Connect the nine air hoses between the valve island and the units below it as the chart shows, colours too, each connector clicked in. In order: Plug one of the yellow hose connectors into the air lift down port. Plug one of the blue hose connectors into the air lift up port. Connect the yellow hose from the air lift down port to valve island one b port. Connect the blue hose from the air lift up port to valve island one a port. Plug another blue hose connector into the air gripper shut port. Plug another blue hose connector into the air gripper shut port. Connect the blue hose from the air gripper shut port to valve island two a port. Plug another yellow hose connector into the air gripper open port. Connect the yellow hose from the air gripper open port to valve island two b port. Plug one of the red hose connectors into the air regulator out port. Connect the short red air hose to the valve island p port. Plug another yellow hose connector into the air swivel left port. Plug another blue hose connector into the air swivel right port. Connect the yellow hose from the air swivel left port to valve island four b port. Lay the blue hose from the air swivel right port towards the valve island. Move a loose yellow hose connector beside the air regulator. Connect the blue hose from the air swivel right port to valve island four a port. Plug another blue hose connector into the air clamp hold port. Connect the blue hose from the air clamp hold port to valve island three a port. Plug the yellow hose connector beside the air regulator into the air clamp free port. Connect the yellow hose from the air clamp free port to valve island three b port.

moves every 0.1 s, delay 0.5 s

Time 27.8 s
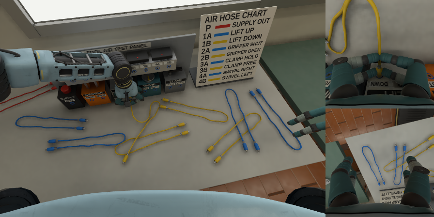C559 R612608296500600498400500499112t519434631i519566631m481566631r481434631e625561222 L465647344501600503402501480000t519507608i519493607m481488608r481511608e412556300 E500560

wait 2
L500498497
L499495495t500497496i500506494m500509493r500491493
L497486490500497500500t500507500i500495500m500498498r500502498
L492478482500493500500t500513502i500486502m500491501r500510501e485484494
L478474469500483500500t500515502i500484502m500490501r500512501
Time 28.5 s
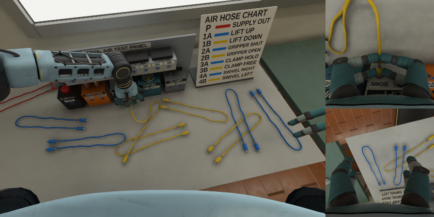C559 R612608296500600498400500499112t519434631i519566631m481566631r481434631e625561221 L465647344501600503402501479000t519507608i519493607m481488608r481511608e412556300 E500560

L462476459499473500500i500488502
L446484453498464500500t500505500r500505501
L435493451498460499500t500501500
L429500453498458499500e444498444
L427504456498458499500e447501438
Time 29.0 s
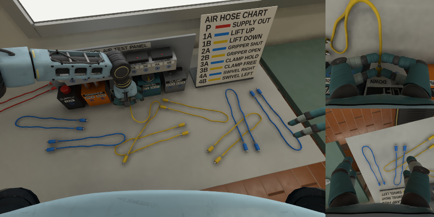C559 R612607296500600498400500499112t519434631i519566631m481566631r481434631e625561221 L464644342501600502403501477007t519512608i519489607m481487607r481512607e410554299 E500560

L426506458498458499500e454507432
L425507460498458499500
L424507461498458500500
L424507463499457500500
L426507465499459500500
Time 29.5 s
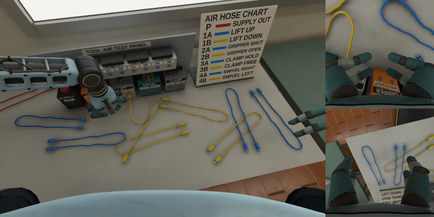C559 R612607296500600498400500499112t519434631i519566631m481566631r481434631e625561222 L446638326501600502421502439028t519522609i519478609m481478609r481522609e391549285 E500560

L432509469499461500500
L445514475499469500500
L460518481499477500500
L476516488500486500500
hold
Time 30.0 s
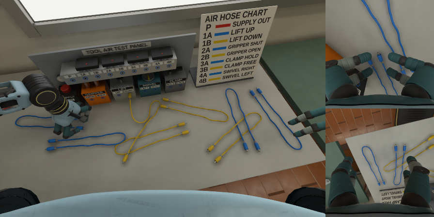C559 R612607296500600498400500499112t519434631i519566631m481566631r481434631e625561222 L418640312502600501464502407028t519522609i519478609m481478609r481522609e376552258 E500560

L495504497
hold
hold
hold
hold
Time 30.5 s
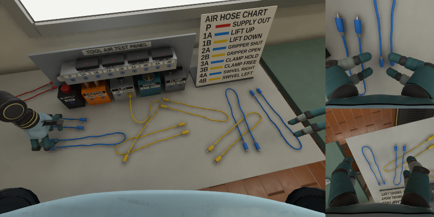C559 R612607296500600498400500499112t519434631i519566631m481566631r481434631e625561223 L399646303502600501503501400028t519522609i519478609m481478609r481522609e373554241 E500560

hold
L501500500
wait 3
L502511500500498500500t500495500i500505500m500505500r500495500
L504522502500496500500
L504529503t500495500m500505500r500495500
L502528503500497500500t500495500i500505500m500505500r500495500
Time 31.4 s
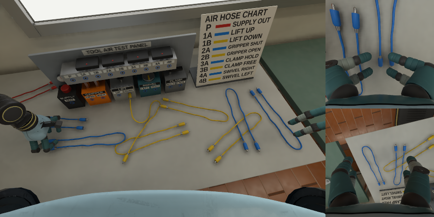C559 R612607296500600498400500499112t519434631i519566631m481566631r481434631e625561222 L397647303502600502506501400028t519522609i519478609m481478609r481522609e373554241 E500560

L500522502t500495500i500505500m500505500r500495500
L500516501t500495500i500505500m500505500r500495500
L500511500t500495500i500505500m500505500r500501500
Lt500495500i500505500m500499501
L499508498t500496501i500504501
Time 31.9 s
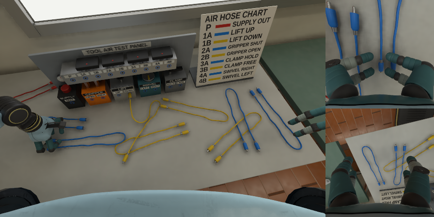C559 R612607296500600498400500499112t519434631i519566631m481566631r481434631e625561223 L398652303502600501509501400020t519518609i519482609m481482609r481518609e373554245 E500560

L499508498t500496501i500504501
Lt500496501i500504501
L499506499t500496501
L498503499t500499500i500502499m500501500r500499500
L498499499t500496497i500508495m500508496r500492496
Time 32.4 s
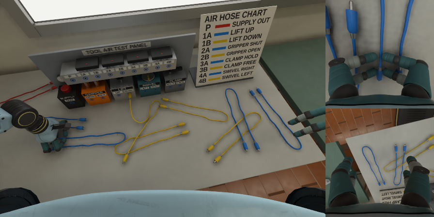C559 R612607297500600498400500499112t519434631i519566631m481566631r481434631e625561223 L398657305502600502510502400005t519510608i519489608m481487608r481514607e373555250 E500560

L498493499t500493494i500513490m500513492r500487492
L499485499t500491493i500514489m500514491r500486491
L500475499i500514489
L501469499
L500469499
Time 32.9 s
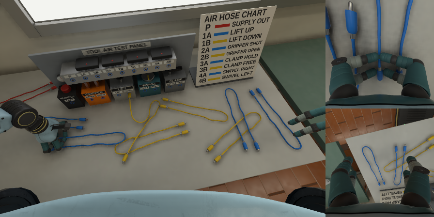C559 R612607297500600498400500499112t519434631i519566631m481566631r481434631e625561223 L398657305502600502510501400000t519506608i519491608m481486607r481515607e373555250 E500560

L500472500
L500481499
hold
hold
hold
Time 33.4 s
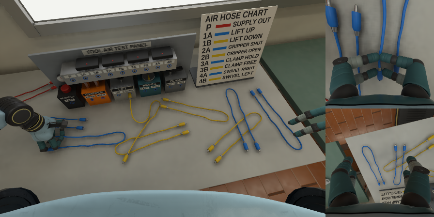C559 R612607296500600498400500499112t519434631i519566631m481566631r481434631e625561222 L398651304502600502510501400000t519506608i519493608m481489607r481512607e373554245 E500560

hold
L500483498500506500500
L499465498500513500500
L499443498500521501500
L500429498500527501500
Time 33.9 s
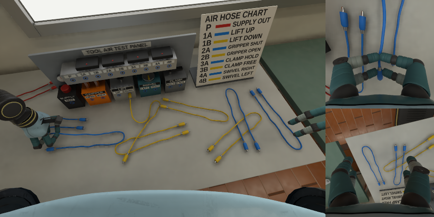C559 R612607296500600498400500499112t519434631i519566631m481566631r481434631e625561222 L398644304502600502510501400000t519506608i519493608m481489607r481512607e373553241 E500560

L499419497500531501500
L497416496499532501500
L496418495499531501500
L498424495499530501500
L505440497499528500500
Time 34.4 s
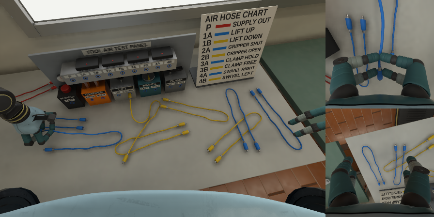C559 R612607296500600498400500499112t519434631i519566631m481566631r481434631e625561222 L398633304502600502496502400000t519506608i519493608m481489607r481512607e373553237 E500560

L515459500499526500500
L531485506499526500500
L546507511499527500500
L559524516499529500500
L567534519500530500500
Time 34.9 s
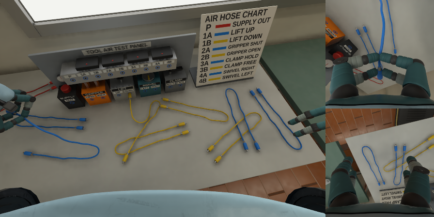C559 R612607296500600498400500499112t519434631i519566631m481566631r481434631e625561222 L397603303501600502458502409000t519506608i519493608m481489607r481512607e373552231 E500560

L570541521501529500500
L568546523502528500500e513500567
L564552527502524500500e520503569
L559557531503521500500e527507569
L555559534504518500500
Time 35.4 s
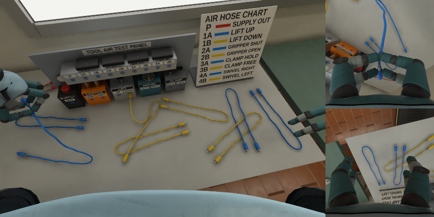C559 R612607296500600498400500499112t519434631i519566631m481566631r481434631e625561222 L411600307501600500429501430000t519506608i519493607m481489607r481512607e373550240 E500560

L552559535505516500500
L551559533505516500500m500513490
L548558529505515500500
L539555522505514500500
L527549515505511500500
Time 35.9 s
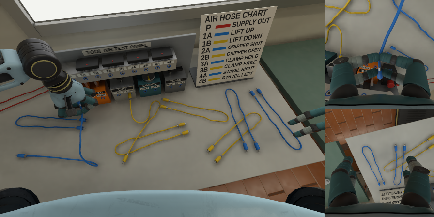C559 R612607296500600498400500499112t519434631i519566631m481566631r481434631e625561222 L435619318499600501410500457000t519506608i519493607m481489607r481512607e378550265 E500560

L514534511
L505519510
L500507510
L499502508
L499500506t500491493
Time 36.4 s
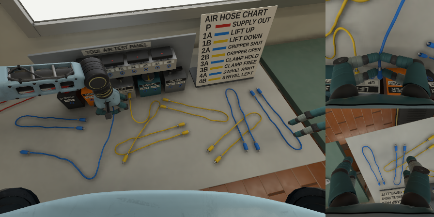C559 R612607296500600498400500499112t519434631i519566631m481566631r481434631e625561222 L453641330499600505403500476000t519506608i519493608m481489607r481512607e393558286 E500560

L499500503501500500500
hold
hold
hold
hold
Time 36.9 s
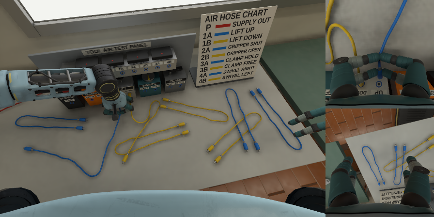C559 R612607296500600498400500499112t519434631i519566631m481566631r481434631e625561222 L455647334499600508402501480000t519506608i519493608m481489607r481512607e398562290 E500560

hold
hold
L498500498
hold
hold
L499499499
Le501495502
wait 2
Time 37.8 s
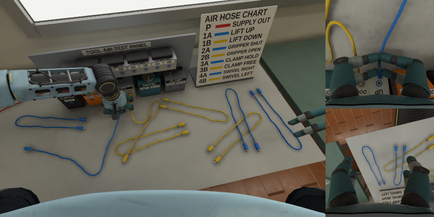C559 R612607296500600498400500499112t519434631i519566631m481566631r481434631e625561222 L455647334499600508402501480000t519506608i519493607m481489607r481512607e398562290 E500560

L501499500499500500500
L503498501
L502497505
L501497508
L499498510
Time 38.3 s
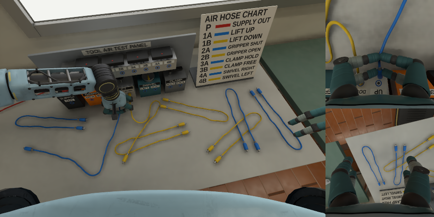C559 R612607296500600498400500499112t519434631i519566631m481566631r481434631e625561222 L455647334499600508402501480000t519506608i519493607m481489607r481512607e398561290 E500560

L498499511
L497499512
L496499513r500488491
L496499514
L497500513m500512491
